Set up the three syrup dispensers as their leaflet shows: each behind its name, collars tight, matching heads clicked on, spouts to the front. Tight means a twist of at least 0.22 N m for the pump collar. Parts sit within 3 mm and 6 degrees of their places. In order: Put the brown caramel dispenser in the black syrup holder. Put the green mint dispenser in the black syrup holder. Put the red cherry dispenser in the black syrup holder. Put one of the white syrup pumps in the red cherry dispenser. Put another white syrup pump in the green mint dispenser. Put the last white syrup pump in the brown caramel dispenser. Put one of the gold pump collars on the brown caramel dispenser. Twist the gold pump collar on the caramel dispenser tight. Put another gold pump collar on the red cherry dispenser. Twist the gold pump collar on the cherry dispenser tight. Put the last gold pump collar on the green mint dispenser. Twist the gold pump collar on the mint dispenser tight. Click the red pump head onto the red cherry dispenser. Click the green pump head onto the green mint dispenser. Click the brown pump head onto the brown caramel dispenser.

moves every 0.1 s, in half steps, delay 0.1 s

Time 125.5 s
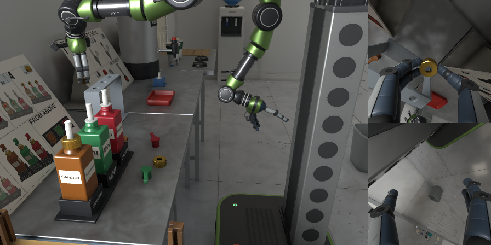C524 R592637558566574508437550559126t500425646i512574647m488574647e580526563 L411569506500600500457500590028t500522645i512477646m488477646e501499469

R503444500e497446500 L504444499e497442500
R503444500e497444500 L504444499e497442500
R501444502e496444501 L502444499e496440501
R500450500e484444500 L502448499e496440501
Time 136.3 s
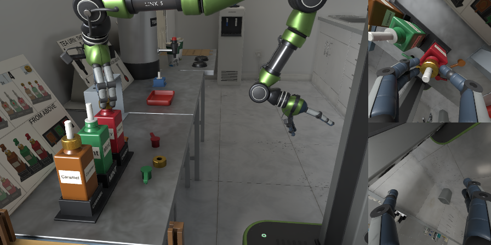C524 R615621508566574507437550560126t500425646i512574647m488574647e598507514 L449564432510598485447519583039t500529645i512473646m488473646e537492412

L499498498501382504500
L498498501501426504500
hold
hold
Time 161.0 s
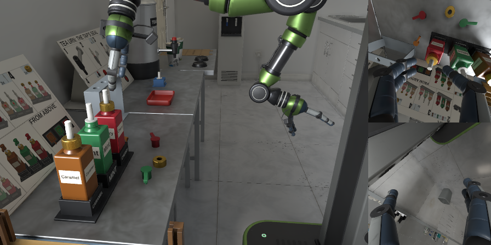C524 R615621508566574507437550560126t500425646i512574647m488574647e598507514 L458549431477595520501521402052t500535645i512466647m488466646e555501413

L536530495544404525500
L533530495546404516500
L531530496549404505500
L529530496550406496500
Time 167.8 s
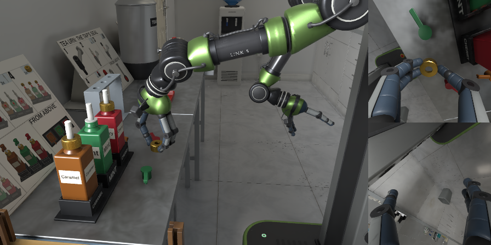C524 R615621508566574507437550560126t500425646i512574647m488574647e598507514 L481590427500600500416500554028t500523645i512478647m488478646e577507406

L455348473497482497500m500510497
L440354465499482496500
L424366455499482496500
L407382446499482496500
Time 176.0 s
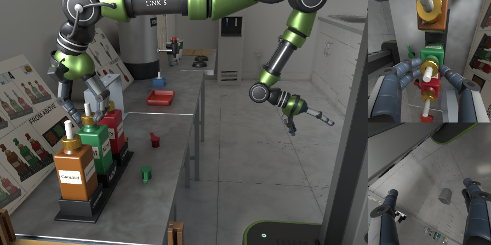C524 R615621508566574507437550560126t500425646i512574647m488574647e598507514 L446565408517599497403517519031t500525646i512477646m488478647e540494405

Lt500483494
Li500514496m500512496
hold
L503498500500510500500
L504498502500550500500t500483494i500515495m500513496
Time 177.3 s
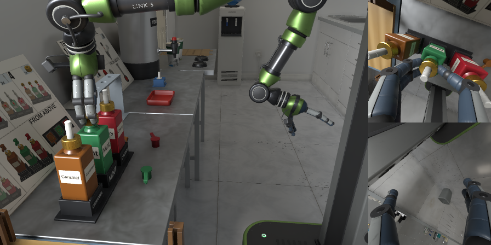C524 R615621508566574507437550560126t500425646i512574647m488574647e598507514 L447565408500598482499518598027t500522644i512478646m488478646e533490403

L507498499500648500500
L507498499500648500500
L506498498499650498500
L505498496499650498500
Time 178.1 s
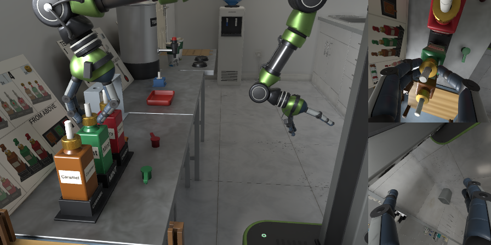C524 R615621508566574507437550560126t500425646i512574647m488574647e598507514 L447565408482598503598518490027t500522644i512478646m488478646e523482406

L502496496497650500500
L500498497497650500500
L500498497497650500500
L499498498498650501500
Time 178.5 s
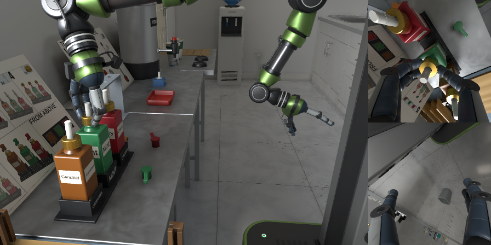C524 R615621508566574507437550560126t500425646i512574647m488574647e598507514 L447565407488598514565518426027t500522644i512478646m488478646e525484408

L499498498498650501500
L499498498498648501500
L498498501498648501500
L498498501498648501500
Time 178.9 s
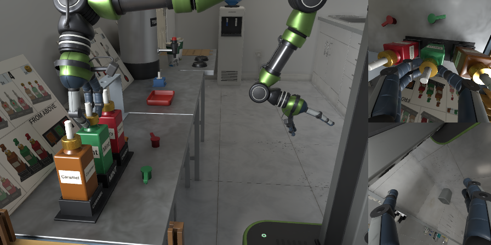C524 R615621508566574507437550560126t500425646i512574647m488574647e598507514 L446565407503598518488518402027t500522644i512478646m488478646e532489408

L498498501500650503500
L498498501500650503500
L498498501500638503500
L500498500500596503500
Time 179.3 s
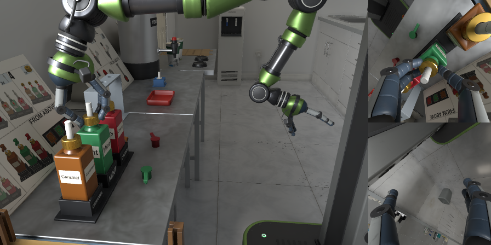C524 R615621508566574507437550560126t500425646i512574647m488574647e598507514 L446565408516598510419519445027t500522644i512478646m488478646e537493407

L500498500500552503500t500480493i500520493
hold
hold
hold
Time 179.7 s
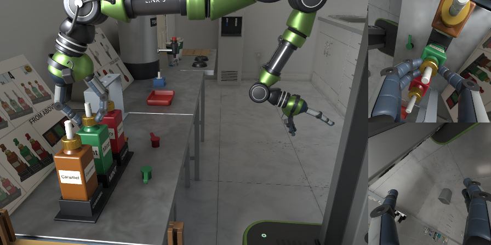C524 R615621508566574507437550560126t500425646i512574647m488574647e598507514 L446565408517598503403517483027t500522644i512478646m488479646e539494406

Lt500480493i500519493m500516494
Lt500490497i500509497m500508498
Lt500501500i500500501m500499500
Lt500501500i500498500m500498500
Lt500502500i500497500m500497500
Lt500503500i500497500m500496500
Li500497500
Lt500501500
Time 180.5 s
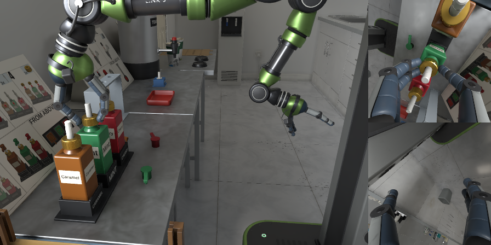C524 R615621508566574507437550560126t500425646i512574647m488574647e598507514 L446565408517598503403517483034t500526645i512475647m488475647e539494406

hold
L504498499500470500500
L505498496500426500500m500499500
L505498496500384500500t500501500i500499500
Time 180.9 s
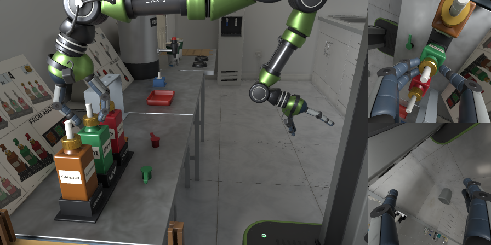C524 R615621508566574507437550560126t500425646i512574647m488574647e598507514 L446565408517598503403517483037t500527645i512473647m488473647e539494406

L505498496500362500500
L503498497498354501500t500502501
L503498497498352501500
L503498497497350500500t500501500
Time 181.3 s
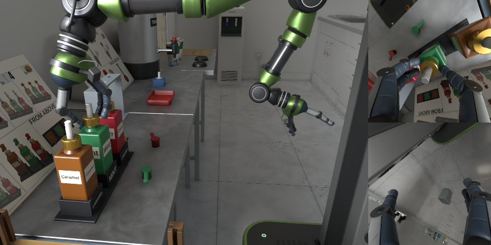C524 R615621508566574507437550560126t500425646i512574647m488574647e598507514 L447565408511598515439519423039t500528645i512472647m488473647e536492408

L506498498499350498500
L506496498499350498500
L507496499499352498500
L506496500499352498500
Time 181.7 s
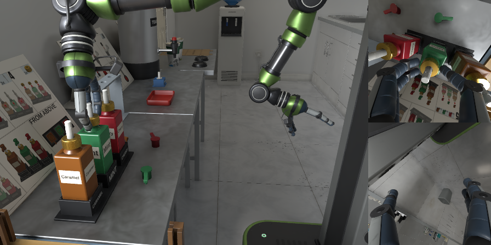C524 R615621508566574507437550560126t500425646i512574647m488574647e598507514 L447565408498598518507518402040t500529645i512472647m488473647e530488408

L507498502499352498500
L504496502499352498500
L505498503500352497500
L505496503502352499500
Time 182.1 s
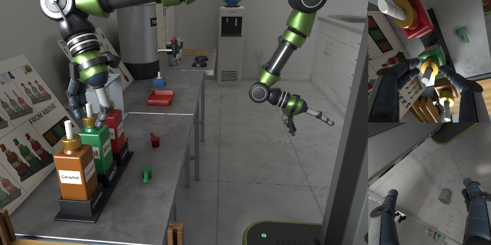C524 R615621508566574507437550560126t500425646i512574647m488574647e598507514 L447565408484598509584518449040t500529645i512472647m488473647e524483407

L505498503502350499500
L503498503502350499500
L503498503502350499500
L501498504502352499500
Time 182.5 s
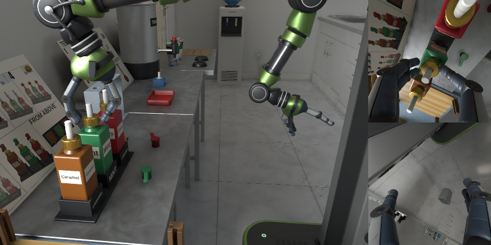C524 R615621508566574507437550560126t500425646i512574647m488574647e598507514 L447565408483598495594518529040t500529645i512472647m488473647e523482405

L500498503502352499500
L500498503503352500500
L500496503501350502500
L501498502501350502500
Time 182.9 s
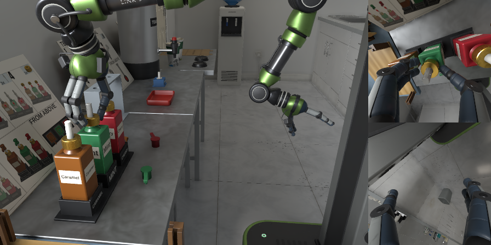C524 R615621508566574507437550560126t500425646i512574647m488574647e598507514 L446565408493598483541518589040t500529645i512472647m488473647e527486403

L500498500501350502500
L499498498501352502500
L497498500501352502500
L499498498501352502500
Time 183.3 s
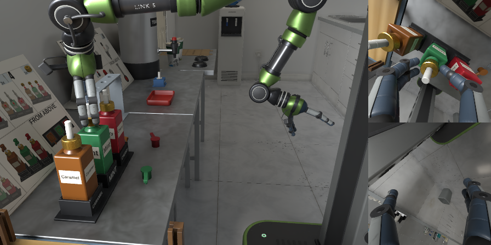C524 R615621508566574507437550560126t500425646i512574647m488574647e598507514 L446565408508598483460518590040t500529645i512472647m488473647e534491403

L499498498500352503500
L498498501500380503500
L498498501501426504500
hold
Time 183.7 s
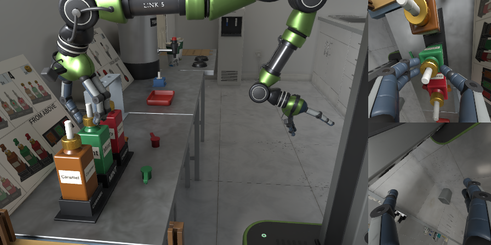C524 R615621508566574507437550560126t500425646i512574647m488574647e598507514 L446565408517598494407518533040t500529645i512472647m488473647e539494405

hold
hold
hold
Lt500496500i500505500m500505500
hold
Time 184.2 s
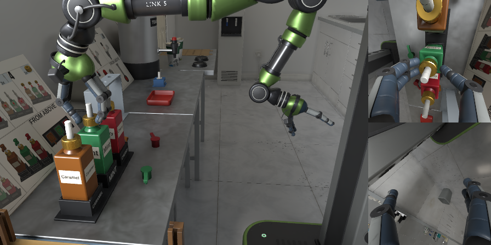C524 R615621508566574507437550560126t500425646i512574647m488574647e598507514 L446565408517599497403517519040t500529645i512472647m488473647e540494405

Lt500496500i500505500m500505500
Lt500496500i500505500m500505500
Lt500501500i500505500m500501500
Lt500499500i500501500m500502500
Lt500489496i500507497m500508497
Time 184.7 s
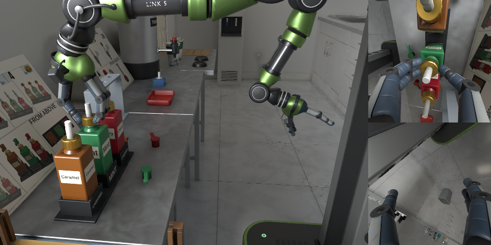C524 R615621508566574507437550560126t500425646i512574647m488574647e598507514 L446565408517599497403517519031t500526646i512478647m488477647e540494405

Lt500480493i500513495m500515495
Lt500480493i500515495m500516495
Lt500481493m500516495
L503496500500510500500t500481493i500515495
L504496502499552498500m500517494
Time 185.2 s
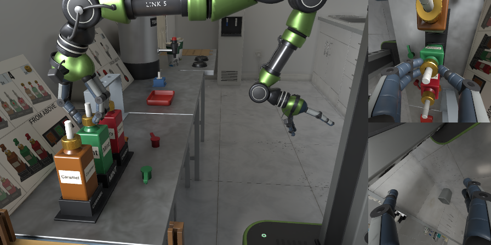C524 R615621508566574507437550560126t500425646i512574647m488574647e598507514 L446565408517599497403517519027t500523644i512479646m488478647e540494405

L505498503499596498500t500480493i500516495
L504498505500630500500t500480492i500516494
L504498505500644500500m500518494
L504498505503648500500t500479492i500517494m500519493
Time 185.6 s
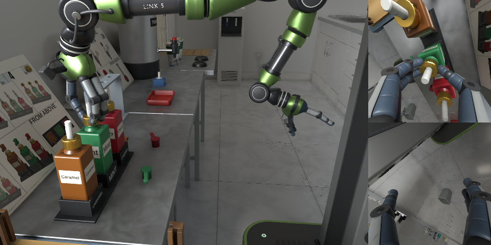C524 R615621508566574507437550560126t500425646i512574647m488574647e598507514 L447565408514598488426518564027t500523644i512479646m488478647e538494404

L504498505503648500500
L504498502503650500500
L506498500502650499500
L507498499500650500500
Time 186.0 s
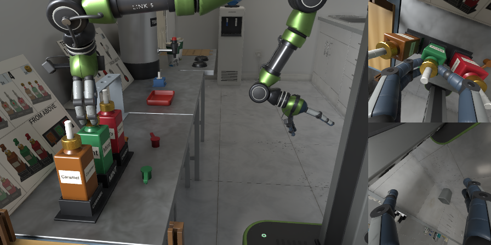C524 R615621508566574507437550560126t500425646i512574647m488574647e598507514 L447565408500598482499518598027t500523644i512479646m488478647e533490403

L507496499500648500500
L506496498500648500500
L506496498500648497500
L504498499499650498500
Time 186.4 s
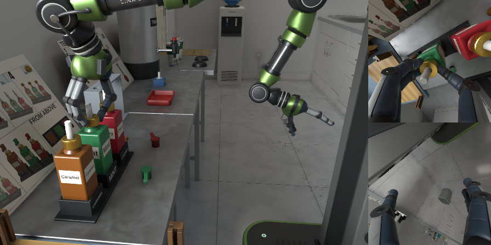C524 R615621508566574507437550560126t500425646i512574647m488574647e598507514 L447565408486598488573518566027t500523644i512479646m488478647e526485403

L503498497499650498500
L503498497499650498500
L502496496499648498500
L502496496497648500500
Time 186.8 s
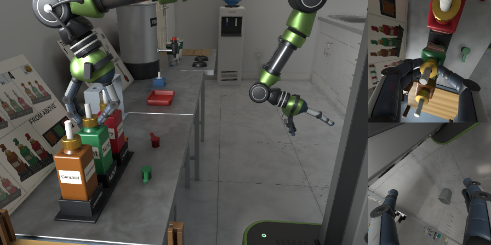C524 R615621508566574507437550560126t500425646i512574647m488574647e598507514 L447566408482598502598518489027t500523644i512479646m488478647e522482406

L502498496498648501500
L500498497498650501500
L499498498498650501500
L499498498498650501500
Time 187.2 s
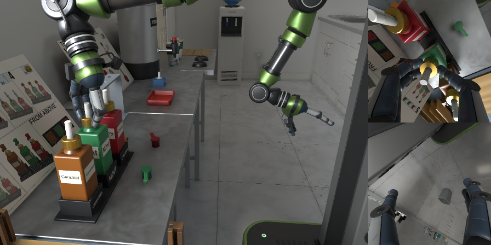C524 R615621508566574507437550560126t500425646i512574647m488574647e598507514 L447566407490598515557518420027t500523644i512479646m488478647e525484408

L499498498498650501500
L499498498498650501500
L498498501498650501500
L498498501498648501500
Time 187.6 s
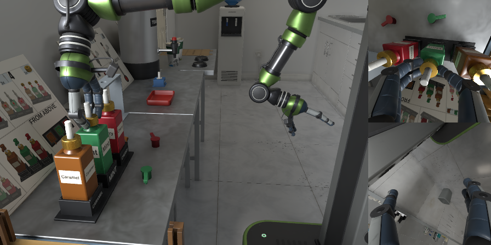C524 R615621508566574507437550560126t500425646i512574647m488574647e598507514 L446566407504598518478518404027t500523644i512479646m488478647e532489408

L498498501498648501500
L500498503500648503500
L500498503500638503500
L500498500500598503500
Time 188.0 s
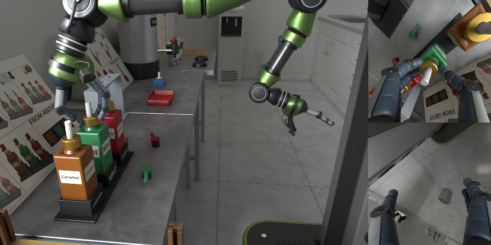C524 R615621508566574507437550560126t500425646i512574647m488574647e598507514 L446566408516598508414518453027t500523644i512479646m488478647e537493407

hold
hold
hold
hold
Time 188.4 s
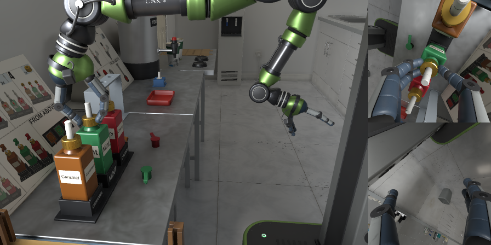C524 R615621508566574507437550560126t500425646i512574647m488574647e598507514 L446566408517598503403517483027t500523644i512479646m488478647e539494406

Lt500481493
Lt500491497i500508497m500509497
Lt500501500i500500501m500500501
Lt500501500i500498500m500498500
Lt500502500i500497500m500497500
Lt500503500i500496500m500497500
Li500497500m500497500
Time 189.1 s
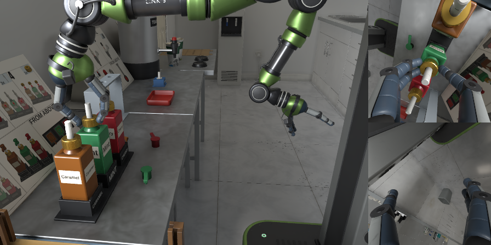C524 R615621508566574507437550560126t500425646i512574647m488574647e598507514 L446566408517598503403517483033t500526644i512477647m488475647e539494406

Lt500501500
Lt500499500
L502498499500474500500
L503498497500432500500
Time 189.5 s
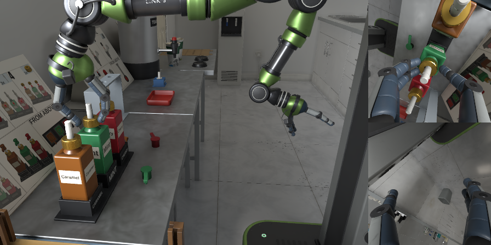C524 R615621508566574507437550560126t500425646i512574647m488574647e598507514 L446566408517598503403517483037t500527644i512474647m488473647e539494406

L505498496500394500500
L505498496500372500500i500498500m500499500
L503498497498364501500t500502501
L503498497498362501500
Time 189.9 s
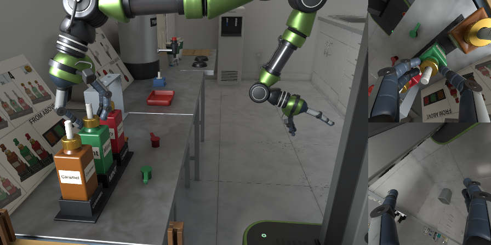C524 R615621508566574507437550560126t500425646i512574647m488574647e598507514 L447566407513598513428518433037t500526645i512473647m488473647e538493407

L503498497498362501500
L506498498497362500500t500501500
L504496499497362500500
L506498500499362498500
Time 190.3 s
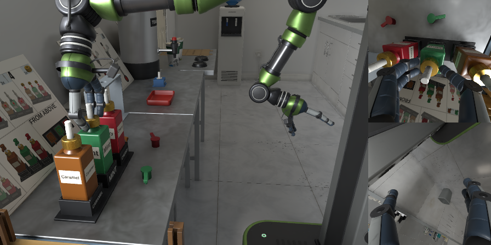C524 R615621508566574507437550560126t500425646i512574647m488574647e598507514 L447566407500598518496518402039t500528645i512472647m488472647e532490408

L506498500499362498500
L507498502500362500500
L507496502499362498500
L507496502500362500500
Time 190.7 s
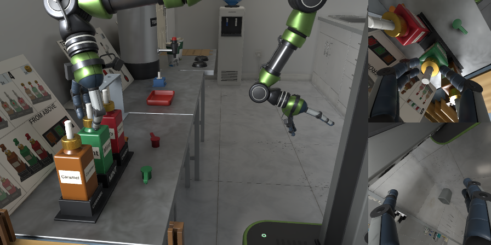C524 R615621508566574507437550560126t500425646i512574647m488574647e598507514 L447566408487598513567518428040t500529645i512472647m488472647e526485408

L504496502502362499500
L505498503502362499500
L503498503502362499500
L503498503502362499500
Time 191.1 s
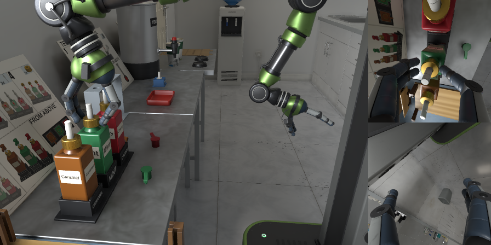C524 R615621508566574507437550560126t500425646i512574647m488574647e598507514 L447566408482598501598518496040t500529645i512472647m488472647e523482406

L504496502502390499500
L504498502502432499500
hold
L503498500
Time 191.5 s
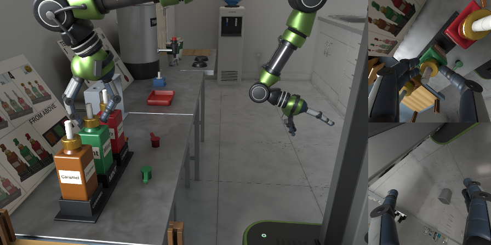C524 R615621508566574507437550560126t500425646i512574647m488574647e598507514 L447566408485598491585518550040t500529645i512472647m488472647e524483404

hold
hold
L503498500500500500500t500496500i500506499m500506499
hold
Lt500496500i500505500m500506500
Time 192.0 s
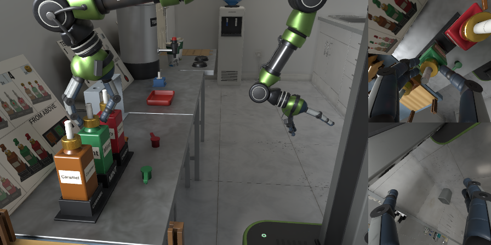C524 R615621508566574507437550560126t500425646i512574647m488574647e598507514 L447566408485598491584517552038t500528645i512473647m488473647e524483404

Lt500499500i500504500m500505500
Lt500501500i500504500m500499500
Li500505500
Lt500493498i500503499m500505498
Lt500484495i500509497m500513496
Lt500486496i500508497m500512497
Lt500485495i500511496m500512496
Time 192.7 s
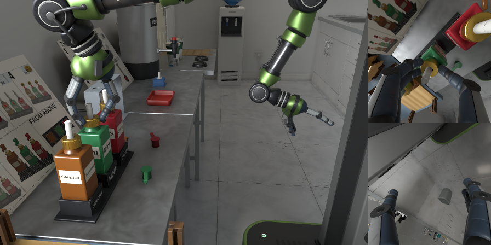C524 R615621508566574507437550560126t500425646i512574647m488574647e598507514 L447566408485598491584517552028t500524645i512479646m488478646e524483404

L502498499500510500500t500485495i500512496m500513496
L503498497500550500500t500484495
L502498496500592500500
L505498496500624500500t500483494i500512496m500513496
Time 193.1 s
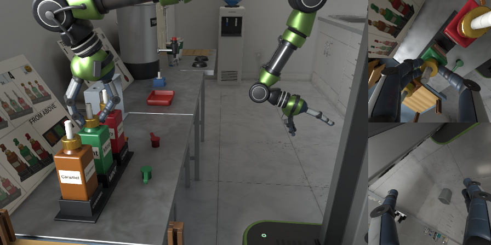C524 R615621508566574507437550560126t500425646i512574647m488574647e598507514 L447566408484598493590517540027t500524645i512480646m488479646e523483404

L505498496500638500500i500513496m500514496
L503498497500642500500t500482493i500514495m500515495
L502498496497642500500t500480492i500516494m500517494
L502498496497642500500t500479492i500517494m500518494
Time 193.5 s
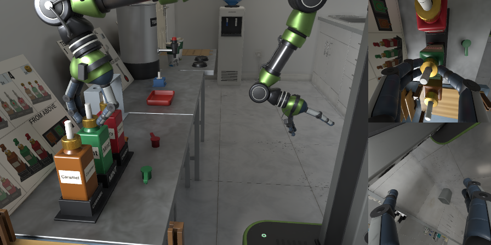C524 R615621508566574507437550560126t500425646i512574647m488574647e598507514 L447566408483598507592518467027t500523644i512480646m488479646e523482406

L502498496497638500500
L503498497499618498500
L502498499497596500500
L502498499498578501500
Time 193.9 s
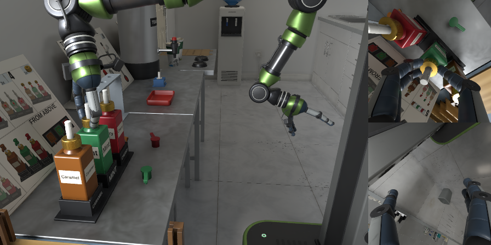C524 R615621508566574507437550560126t500425646i512574647m488574647e598507514 L447566407491598515552518416027t500523644i512480646m488479646e527485408

L500498497498570501500
L499498498498568501500
L500498500500568500500
L500498500498566501500
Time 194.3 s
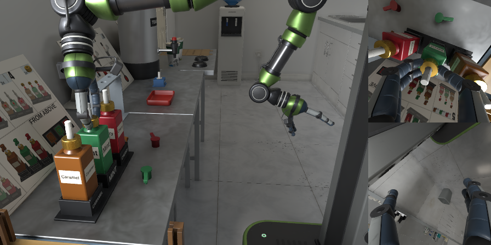C524 R615621508566574507437550560126t500425646i512574647m488574647e598507514 L447566407499598518507518402027t500523644i512480646m488479646e530488408

L500498500498566501500
L500498500498566501500
L500498500500568500500
L500498500500568500500
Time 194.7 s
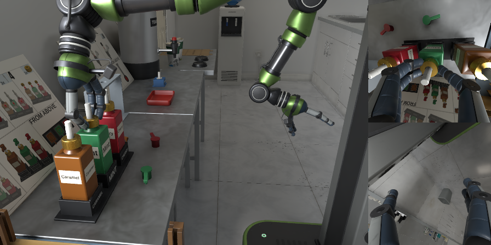C524 R615621508566574507437550560126t500425646i512574647m488574647e598507514 L447566407505598517475517405027t500523644i512480646m488479646e533490408

L500498500498568501500
L498498501500568503500
L498496501500564503500
L498496501501552502500
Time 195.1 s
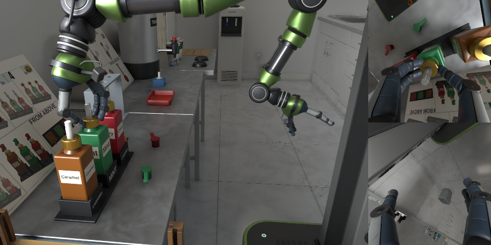C524 R615621508566574507437550560126t500425646i512574647m488574647e598507514 L446566407511598514441517421026t500523644i512480646m488479646e536492408

L503498500500482500500
hold
hold
hold
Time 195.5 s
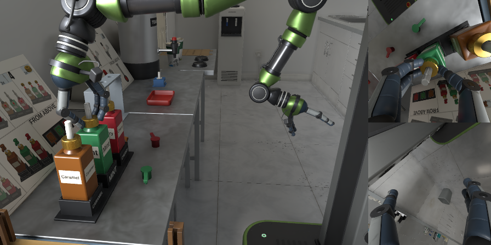C524 R615621508566574507437550560126t500425646i512574647m488574647e598507514 L446566407512598513437518425026t500523644i512480646m488479646e536492408

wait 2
Lt500490497i500509497m500510497
Lt500499500i500501500m500501500
Lt500501500i500499500m500499500
Lt500502500i500497500m500497500
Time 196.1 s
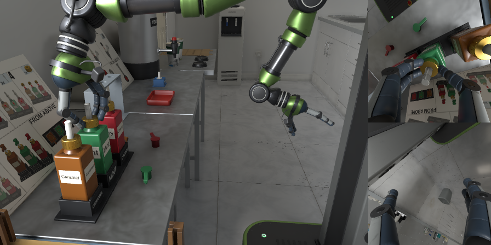C524 R615621508566574507437550560126t500425646i512574647m488574647e598507514 L446566407511598513440517422028t500524644i512480646m488478647e536492408

Lt500503500i500496500m500497500
Lt500506500i500492500m500493500
hold
Lt500503501m500496500
